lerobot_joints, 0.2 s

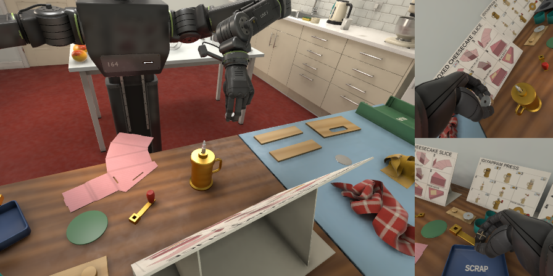R joints 83 75 -90 83 121 -46 -4, 553 -377 944, -6 49 -87, 99 13 0, 13, tips 13 27 105, 21 54 105, 6 52 105, -8 35 47, -18 35 43. L joints 128 58 -124 122 75 -56 58, 503 203 1020, 0 0 -100, -98 18 0, 18, tips 13 -24 104, 20 -54 106, 5 -56 105, -9 -34 48, -18 -34 43. Torso joints 680. Base. Camera 957 -39 1316, -74 30 -59, 33 94 7
{"right_j1.pos": 83.3, "right_j2.pos": 75.1, "right_j3.pos": -90.2, "right_j4.pos": 83.4, "right_j5.pos": 121.0, "right_j6.pos": -46.4, "right_j7.pos": -3.7, "right_grip.pos": 17, "right_thumb_x.pos": 12.8, "right_thumb_y.pos": 26.9, "right_thumb_z.pos": 104.5, "right_index_x.pos": 20.5, "right_index_y.pos": 54.0, "right_index_z.pos": 104.7, "right_middle_x.pos": 5.9, "right_middle_y.pos": 51.8, "right_middle_z.pos": 104.9, "right_ring_x.pos": -8.1, "right_ring_y.pos": 35.1, "right_ring_z.pos": 47.0, "right_little_x.pos": -18.3, "right_little_y.pos": 34.7, "right_little_z.pos": 42.8, "left_j1.pos": 127.9, "left_j2.pos": 58.1, "left_j3.pos": -123.7, "left_j4.pos": 121.7, "left_j5.pos": 74.6, "left_j6.pos": -56.4, "left_j7.pos": 57.8, "left_grip.pos": 23, "left_thumb_x.pos": 12.7, "left_thumb_y.pos": -23.9, "left_thumb_z.pos": 104.4, "left_index_x.pos": 20.3, "left_index_y.pos": -53.7, "left_index_z.pos": 105.6, "left_middle_x.pos": 5.4, "left_middle_y.pos": -55.7, "left_middle_z.pos": 105.0, "left_ring_x.pos": -8.6, "left_ring_y.pos": -34.3, "left_ring_z.pos": 47.8, "left_little_x.pos": -17.8, "left_little_y.pos": -33.8, "left_little_z.pos": 43.4, "t1.pos": 680.3, "forward.pos": 0.0, "left.pos": 0.0, "turn_left.pos": 0.0}

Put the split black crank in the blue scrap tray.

{"right_j1.pos": 77.2, "right_j2.pos": 73.6, "right_j3.pos": -88.4, "right_j4.pos": 71.5, "right_j5.pos": 129.0, "right_j6.pos": -47.8, "right_j7.pos": -16.8, "right_grip.pos": 0, "right_thumb_x.pos": 14.5, "right_thumb_y.pos": 43.3, "right_thumb_z.pos": 98.6, "right_index_x.pos": 18.9, "right_index_y.pos": 46.6, "right_index_z.pos": 102.2, "right_middle_x.pos": 5.1, "right_middle_y.pos": 44.4, "right_middle_z.pos": 101.7, "right_ring_x.pos": -8.6, "right_ring_y.pos": 35.7, "right_ring_z.pos": 46.8, "right_little_x.pos": -18.0, "right_little_y.pos": 34.7, "right_little_z.pos": 42.8, "left_j1.pos": 127.9, "left_j2.pos": 58.1, "left_j3.pos": -123.7, "left_j4.pos": 121.6, "left_j5.pos": 74.7, "left_j6.pos": -56.5, "left_j7.pos": 57.8, "left_grip.pos": 4, "left_thumb_x.pos": 14.3, "left_thumb_y.pos": -39.2, "left_thumb_z.pos": 99.8, "left_index_x.pos": 18.8, "left_index_y.pos": -44.1, "left_index_z.pos": 102.8, "left_middle_x.pos": 4.6, "left_middle_y.pos": -50.1, "left_middle_z.pos": 102.7, "left_ring_x.pos": -8.3, "left_ring_y.pos": -34.0, "left_ring_z.pos": 48.3, "left_little_x.pos": -17.5, "left_little_y.pos": -33.8, "left_little_z.pos": 43.4, "t1.pos": 680.2, "forward.pos": -0.1, "left.pos": -0.1, "turn_left.pos": 0.0}
